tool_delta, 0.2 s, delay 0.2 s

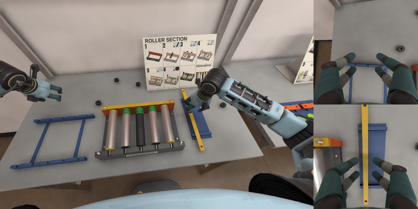R 188 519 353, -2 98 18, 99 0 12, 30, tips 19 -23 131, 19 23 131, -19 23 131, -19 -23 131. L -477 441 363, -22 89 40, 97 18 15, 46, tips 18 31 131, 19 -31 131, -19 -31 131, -19 31 131. Base. Camera 613, 0 81 58, 100 0 0

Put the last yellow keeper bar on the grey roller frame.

R488499558501479500501i500500500m500500500r500500500 L500500500500500500501i500501500m500500500 B500500500
